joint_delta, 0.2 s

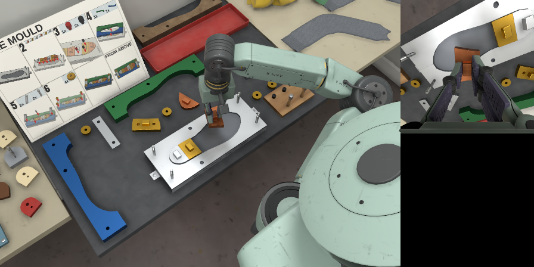R joints 78 105 -68 121 -66 101 -107, 588 -90 118, 0 -1 -100, 42 91 0, 16. Torso joints 580. Base. Camera 143 312 1038, 39 -31 -87, -60 -80 2

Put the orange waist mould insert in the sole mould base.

R480497493550506475389491 B500500500
